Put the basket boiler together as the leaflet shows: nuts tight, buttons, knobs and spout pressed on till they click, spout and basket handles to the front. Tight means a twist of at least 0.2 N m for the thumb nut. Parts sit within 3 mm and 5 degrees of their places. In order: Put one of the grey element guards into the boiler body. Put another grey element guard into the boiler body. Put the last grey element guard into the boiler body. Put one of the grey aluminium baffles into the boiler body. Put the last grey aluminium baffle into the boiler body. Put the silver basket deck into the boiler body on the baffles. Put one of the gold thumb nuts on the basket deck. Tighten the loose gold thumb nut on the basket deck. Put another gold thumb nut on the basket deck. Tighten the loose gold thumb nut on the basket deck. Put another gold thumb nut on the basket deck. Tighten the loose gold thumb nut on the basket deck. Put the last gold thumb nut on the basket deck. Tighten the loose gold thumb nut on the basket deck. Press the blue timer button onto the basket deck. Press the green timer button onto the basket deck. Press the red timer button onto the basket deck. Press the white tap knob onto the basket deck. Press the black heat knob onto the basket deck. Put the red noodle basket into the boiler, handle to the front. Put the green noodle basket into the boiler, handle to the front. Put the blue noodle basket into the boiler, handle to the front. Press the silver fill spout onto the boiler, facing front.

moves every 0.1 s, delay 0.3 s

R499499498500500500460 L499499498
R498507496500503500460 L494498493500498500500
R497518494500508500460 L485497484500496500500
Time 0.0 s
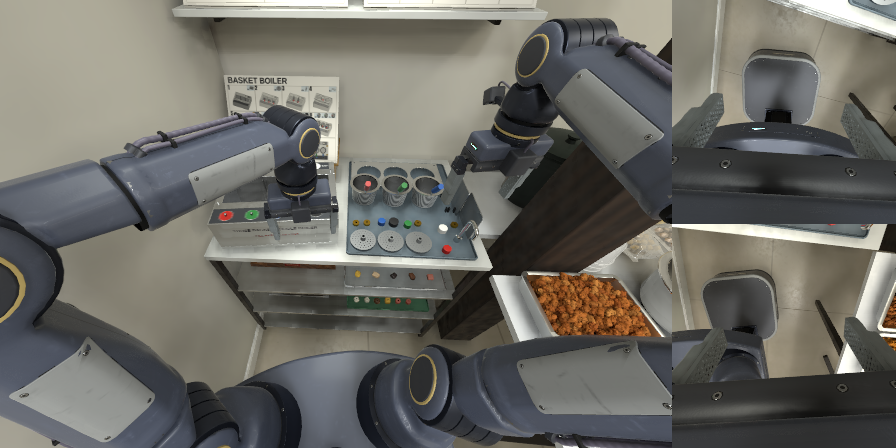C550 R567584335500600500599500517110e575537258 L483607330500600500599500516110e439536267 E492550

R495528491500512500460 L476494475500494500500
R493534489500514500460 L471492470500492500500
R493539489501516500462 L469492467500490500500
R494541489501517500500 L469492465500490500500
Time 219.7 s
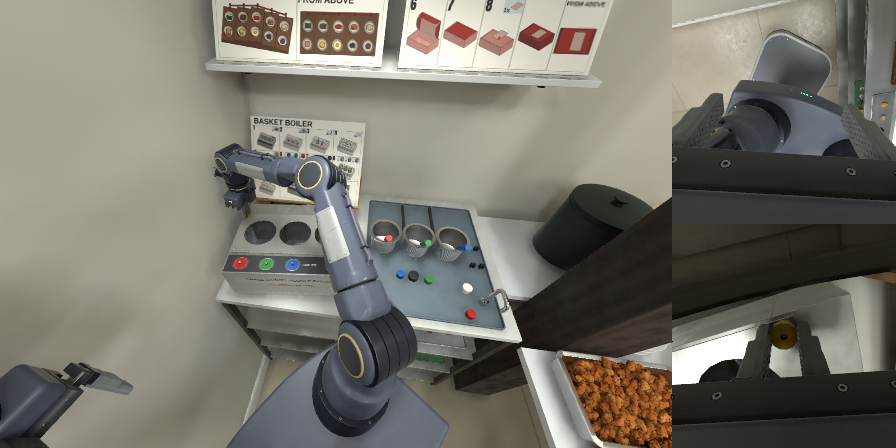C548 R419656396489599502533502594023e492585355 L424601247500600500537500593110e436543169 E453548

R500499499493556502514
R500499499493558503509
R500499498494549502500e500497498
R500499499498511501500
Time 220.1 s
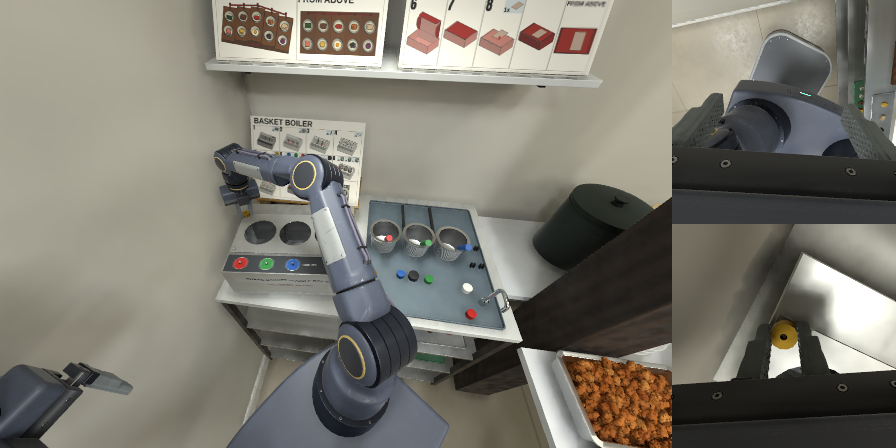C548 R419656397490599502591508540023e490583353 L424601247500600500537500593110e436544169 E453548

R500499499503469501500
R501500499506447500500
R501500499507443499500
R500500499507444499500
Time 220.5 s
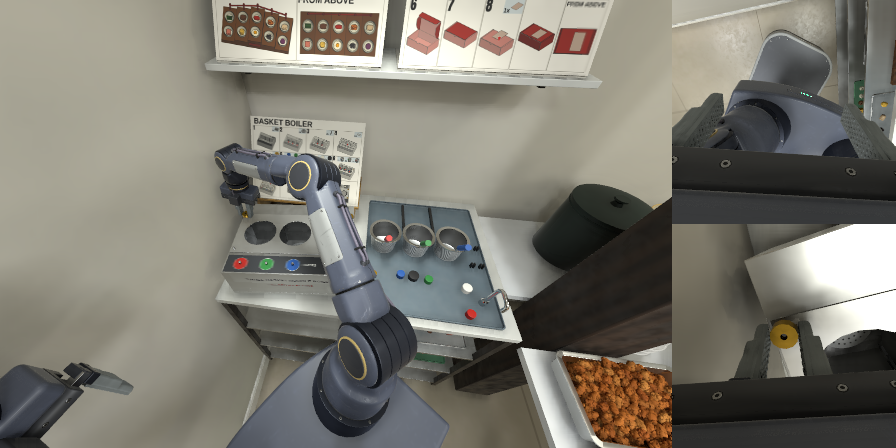C548 R419656396489599501598511483032e489582352 L424601247500600500537500593110e436544169 E453548

R500499499506443499500e504509505
R501499499506443499500
R501499500507443499500
R501499499507443499500
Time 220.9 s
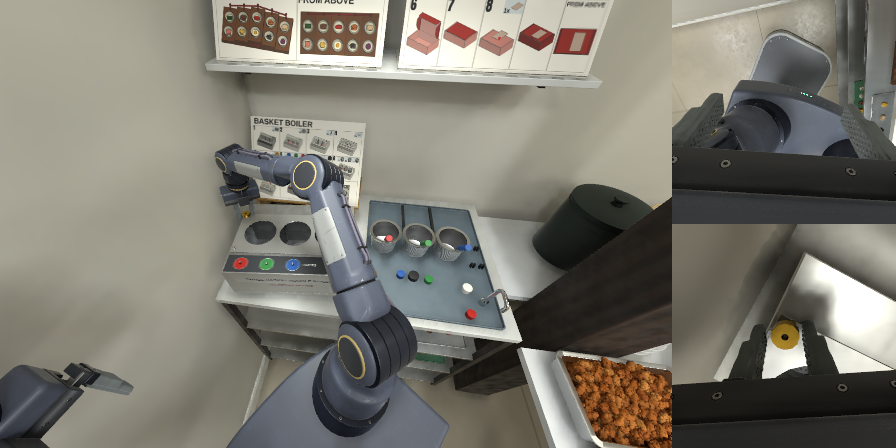C548 R419656396489599502586509550032e491583353 L424601247500600500537500593110e436544169 E453548

R501499499506444499500
R501500499506444499500e504510505
R501500499507443499500
R501499499507443499500
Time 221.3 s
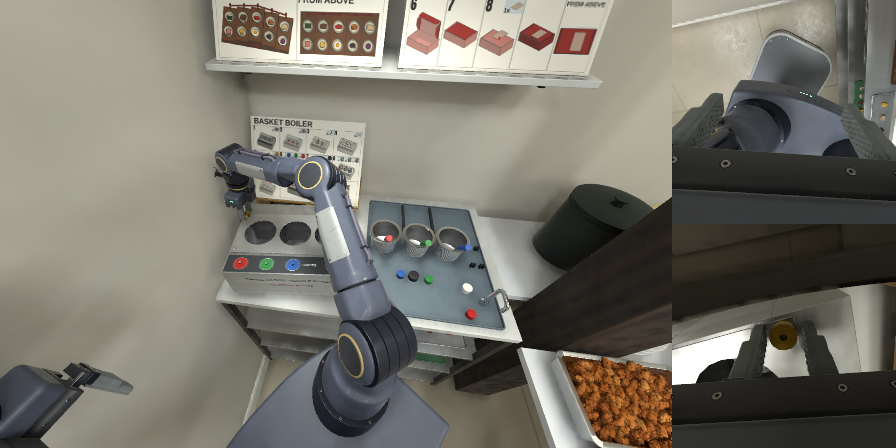C548 R419656397489599502520501598032e492586355 L424601247500600500537500593110e436544169 E453548

R500498499507443499481
R500499499507443499500
R500500499505451499500
R501500499501488500500e501505502
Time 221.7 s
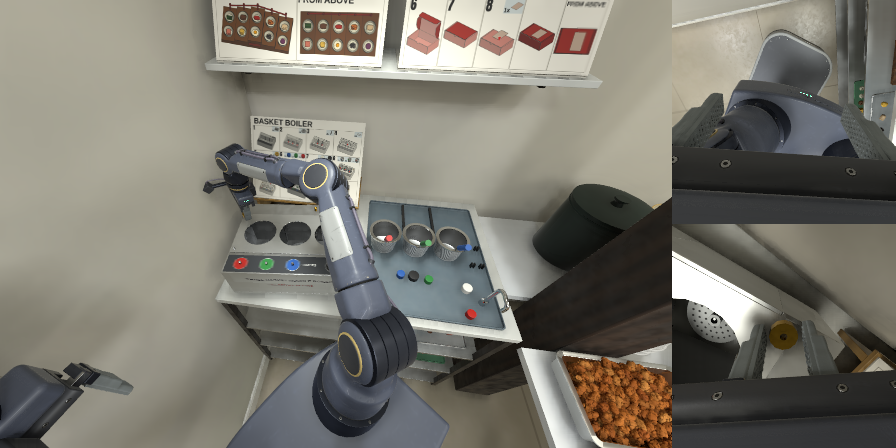C548 R419656396489599502434491575032e494588357 L424601247500600500537500593110e436544169 E453548

R501499499497531501500
R500499499494553502500
R500499499494557502500
R500499499494557501500
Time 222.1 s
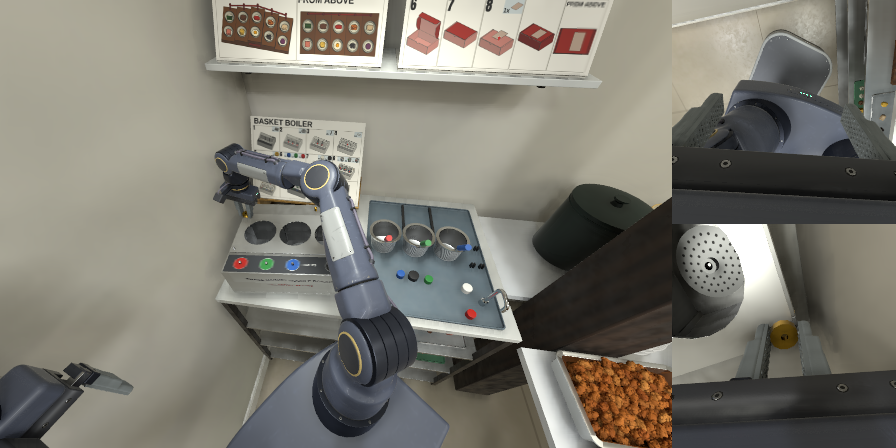C548 R419656396489599501404489527024e494590358 L424601247500600500537500593110e436544169 E453548

R500498499493556501500e497498498
R501499499493557501500
R501499499494556501500
R501499499494556501500
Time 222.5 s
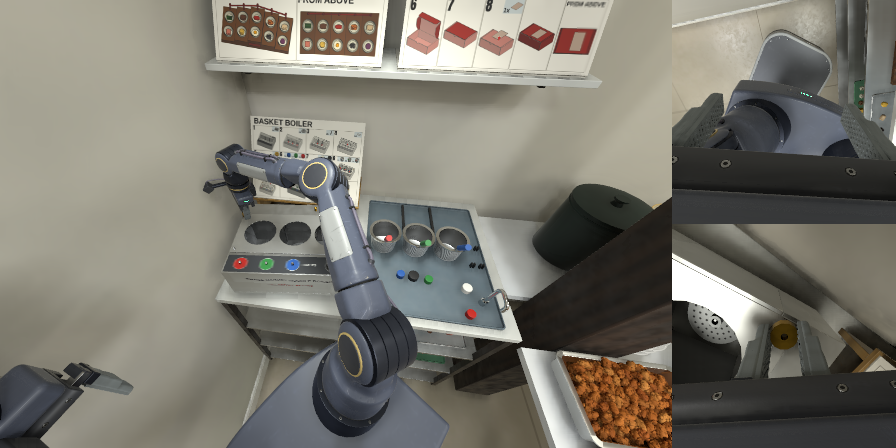C548 R419656396489599502444492582023e493587356 L424601247500600500537500593110e436544169 E453548

R500499499493557501500
R501499499492557502500
R501499499492557502500e497498498
R500499499493557502500
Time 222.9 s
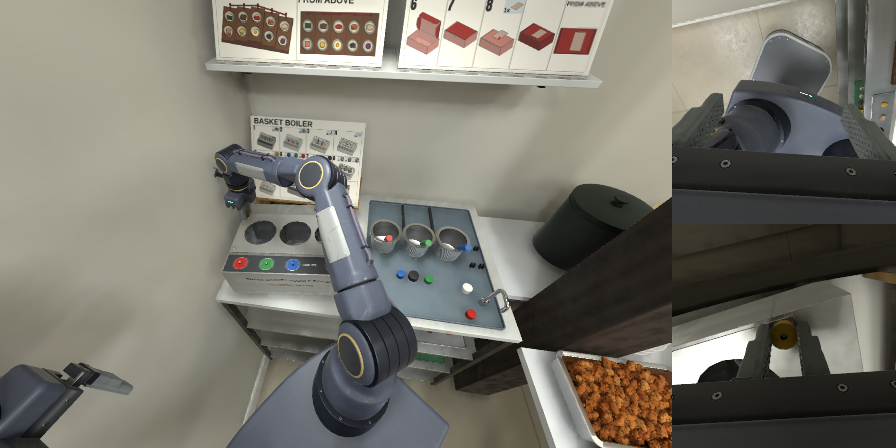C548 R420656396489599503532501595023e492585355 L424601247500600500537500593110e436544169 E453548

R500499499493557502515
R500499499493557502509
R500500499494549502500
R501500499499511501500e502501501
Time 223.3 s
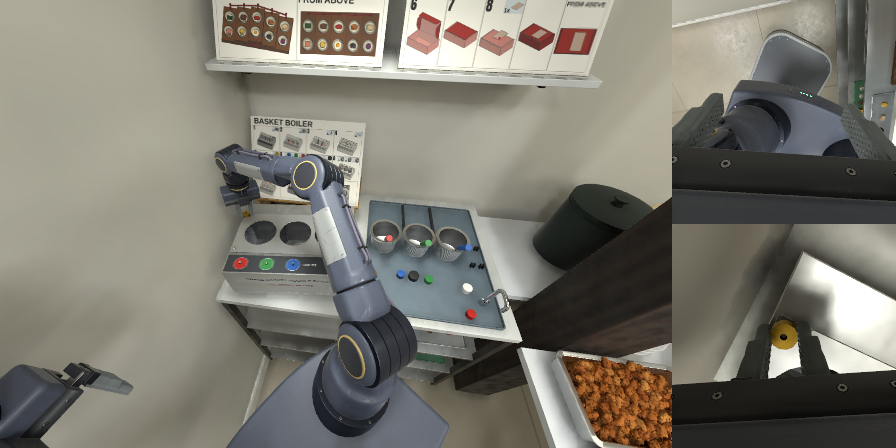C548 R420656396490599502592509539023e490583353 L424601247500600500537500593110e436544169 E453548

R502500499504469500500
R502499499506448500500
R500499499506443499500
R500499499506442499500
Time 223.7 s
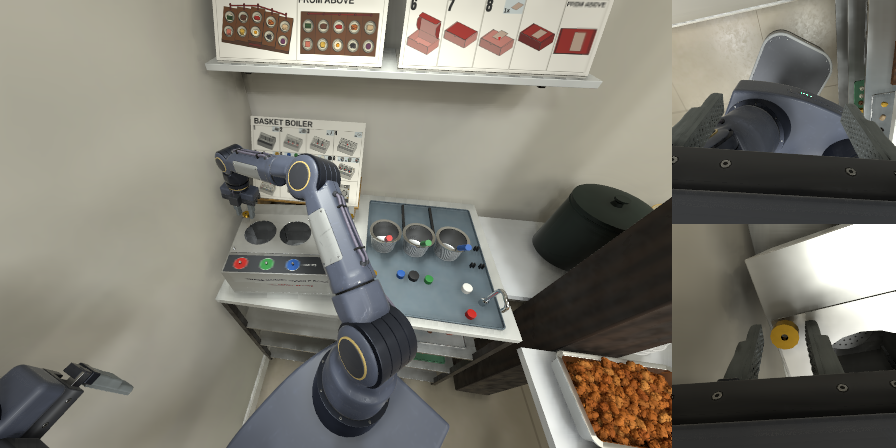C548 R419657396489599501597511479038e489581352 L424601247500600500537500593110e436544169 E453548

R500499499507444499500
R500499499507443499500e504508505
R500499500507443499500
R501500500506443499500
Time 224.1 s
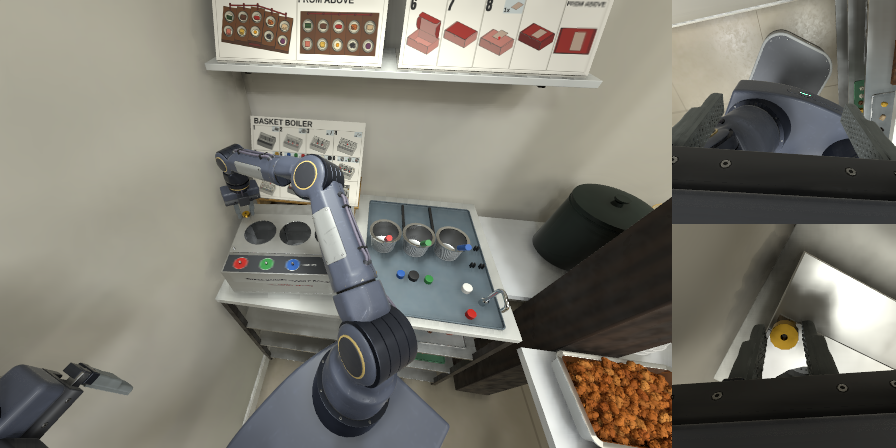C548 R419656396489599501581509558032e491584354 L424601247500600500537500593110e436544169 E453548

R501499499506444499500
R501499499507444499500
R500499499507444499500e503508504
R500499499507443499500
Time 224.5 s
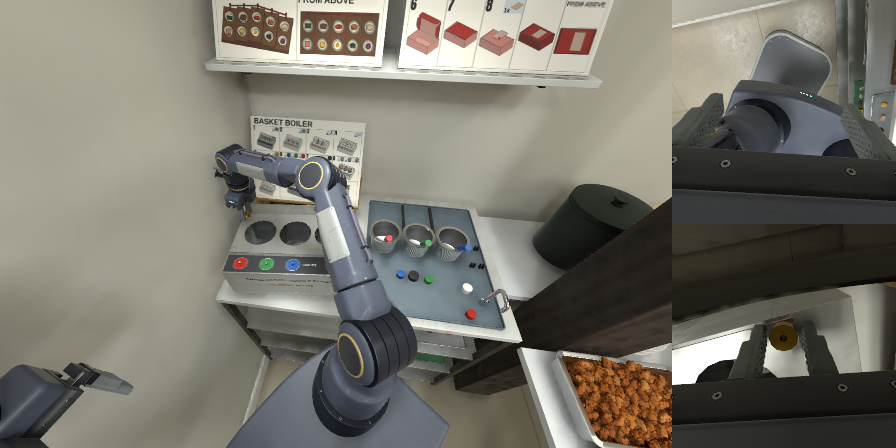C548 R419657396489599501510500600032e492586356 L424601247500600500537500593110e436544169 E453548

R501500499507443499481
R501500499507443499500
R500499499506448499500
R500499499503466500500
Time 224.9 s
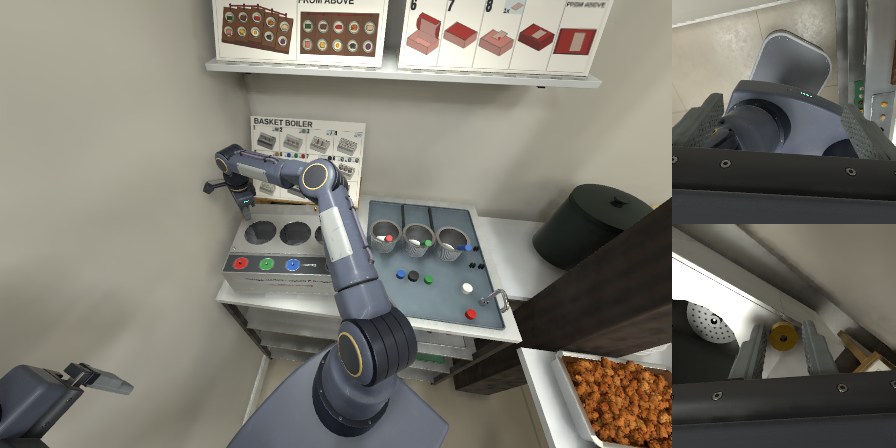C548 R419657396489599501442492581032e494589357 L424601247500600500537500593110e436544169 E453548

hold
R499499499501498501500
hold
hold
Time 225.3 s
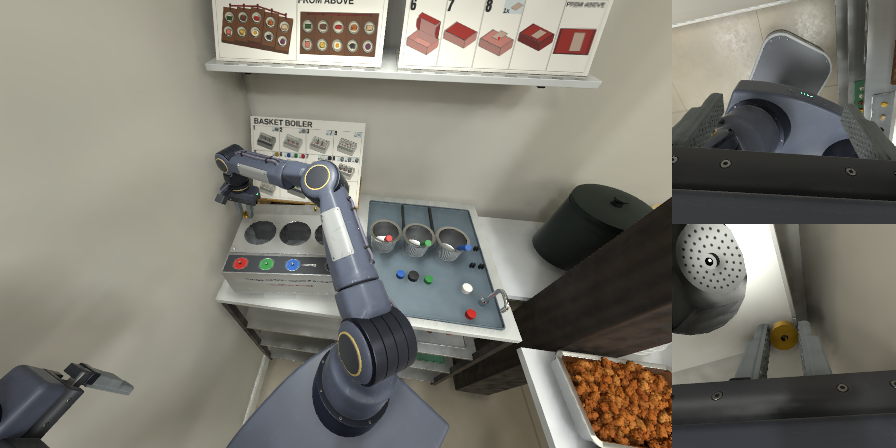C548 R419657396489599501402489517025e494591358 L424601247500600500537500593110e436544169 E453548

hold
R499499499498524501500e500501500
R499499499495547501500
R500499499494556502500
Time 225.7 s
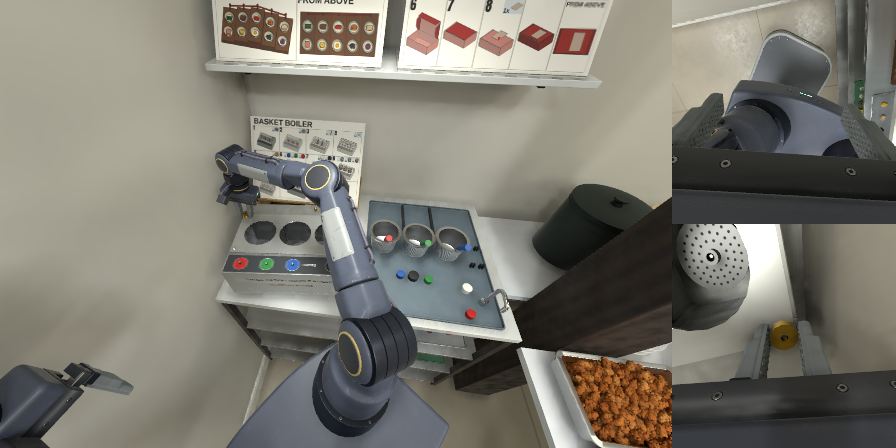C548 R419657396489599501401489512025e494591358 L424601247500600500537500593110e436544169 E453548

R500499499493558502500
R500499499493558502500
R500498499494558501500e497496497
R500498499494557501500
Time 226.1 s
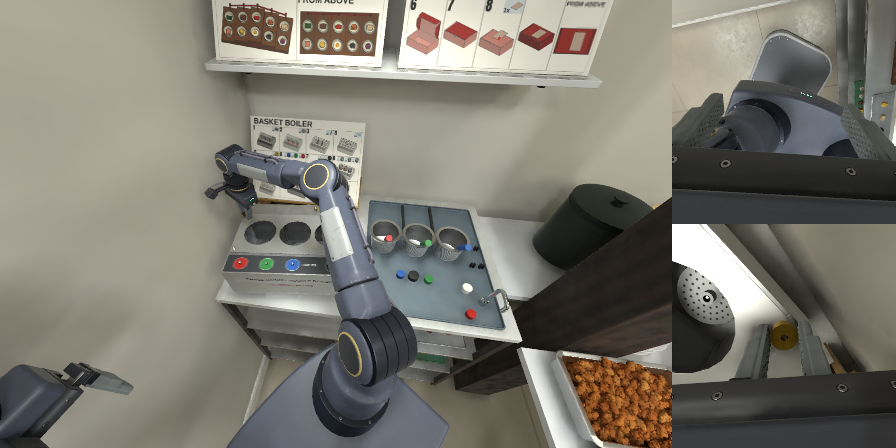C548 R419657396489599502427491568025e494589357 L424601247500600500537500593110e436543169 E453548

R500499499493556501500
R500499499493557501500
R501499499494556501500
R501499499493557501500
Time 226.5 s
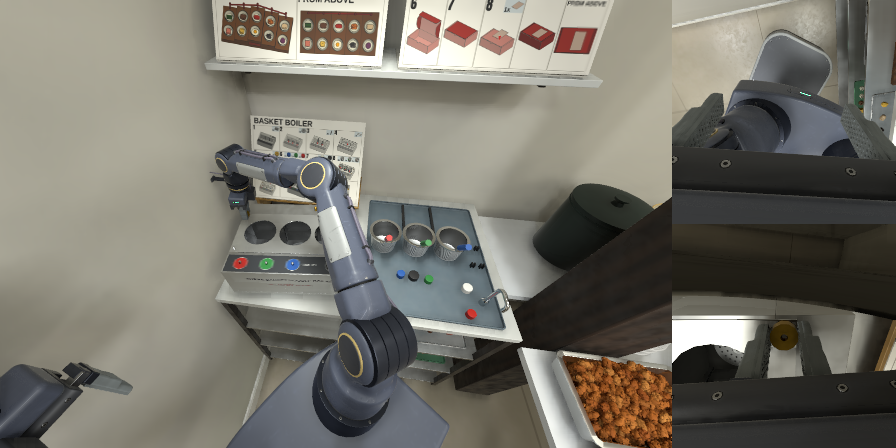C548 R419656396489599502502499600025e493587356 L424601247500600500537500593110e436544169 E453548

R501499499493558502500e498498499
R501499499492557502500
R500499498492558502514
R500499498493557502509
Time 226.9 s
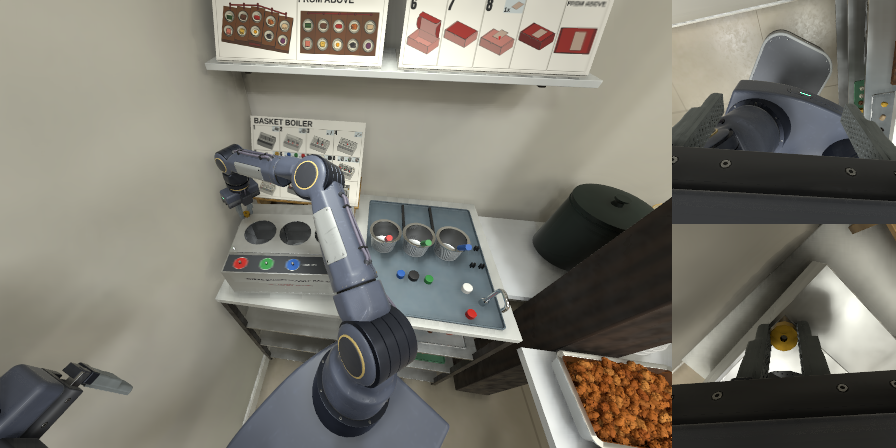C548 R419656397489599503568505573023e491584354 L424601247500600500537500593110e436544169 E453548

R499499498494549502500
R499499498498511501500
R501499500504469500500
R501499500506448500500
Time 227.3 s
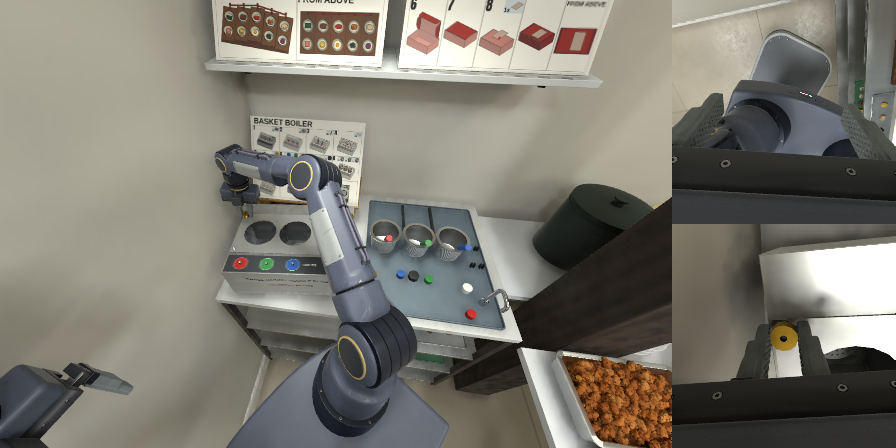C548 R419657396489599502599511489030e489582352 L424601247500600500537500593110e436544169 E453548

R501498500506443500500e506508506
R500499499507442499500
R501500499507443499500
R501499498507443499500
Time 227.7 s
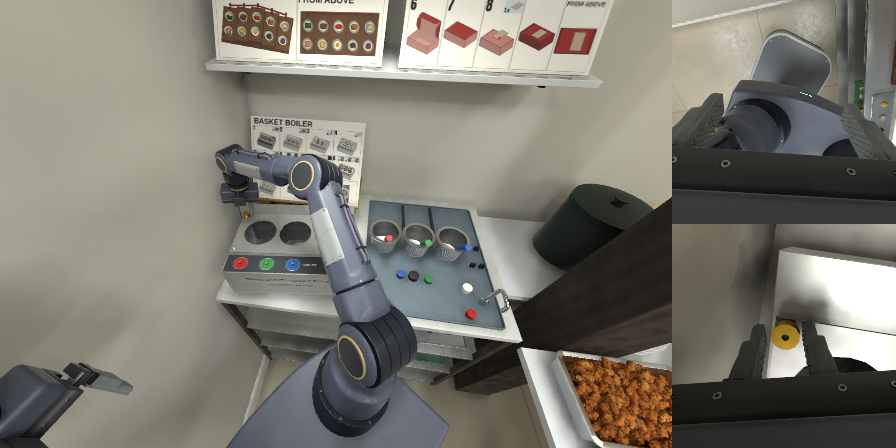C548 R419656396489599501595511531032e490582353 L424601247500600500537500593110e436544169 E453548

R501499499507443499500e504508505
R501499499507444499500
R501499500506444499500
R501498499506444499500
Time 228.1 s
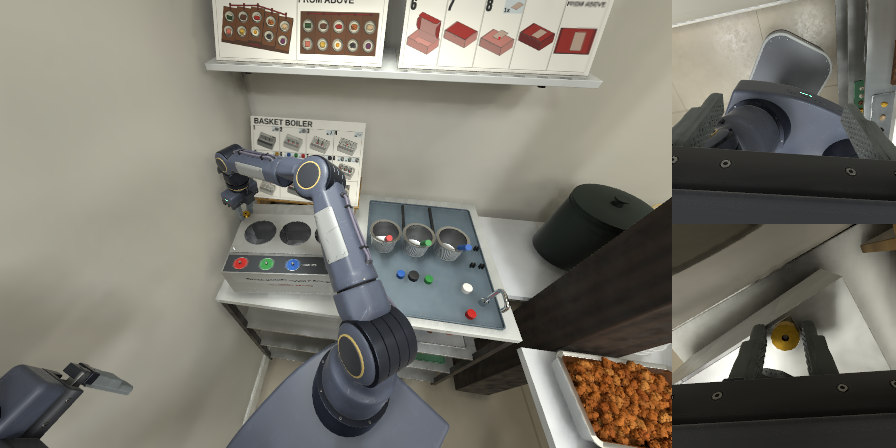C548 R419656396489599502540503592032e492585355 L424601247500600500537500593110e436544169 E453548

R501499499507442499500
R501498499507443499500
R500498499507443499481e502508504
R500498499507445499500
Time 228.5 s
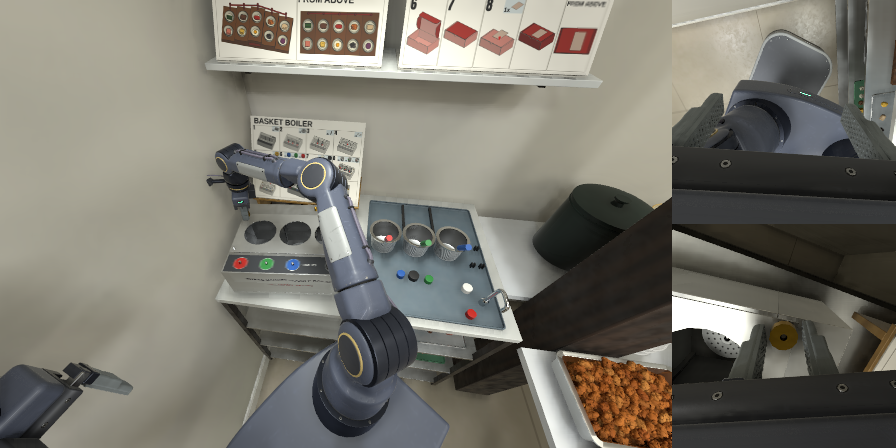C548 R419656396489599501460494592032e493587356 L424601247500600500537500593110e436544169 E453548

R501499499506451499500
R501499499501488500500
R500499500497531501500
R500500500494553501500e500497497
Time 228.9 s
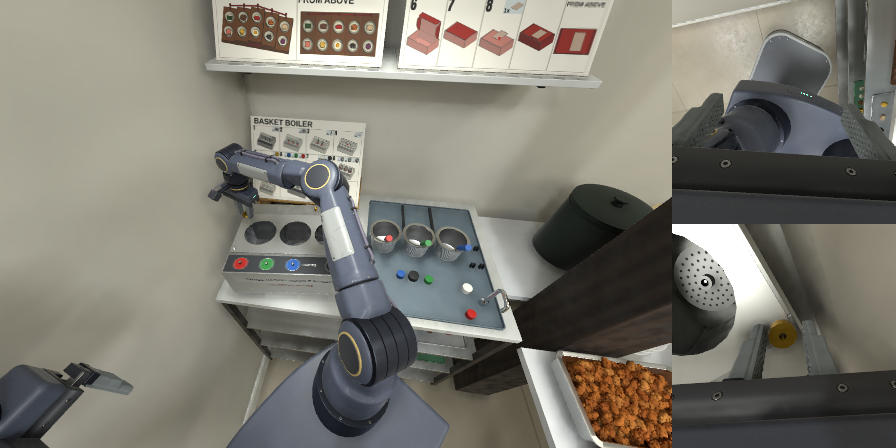C548 R419656396489599502410489542032e494590358 L424601247500600500537500593110e436544169 E453548

R500500500494557502500
R500500500494558501500
R500500500494558501500
R500500500494557501500e497497498
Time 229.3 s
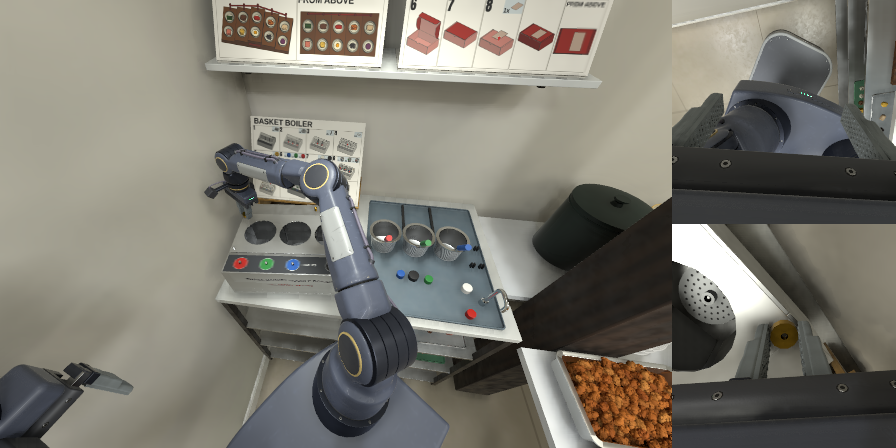C548 R419656396489599501420490560025e494589357 L424601247500600500537500593110e436544169 E453548

R500499499494556501500
R501499499493557502500
R500499499493557502500
R500499499493556501500
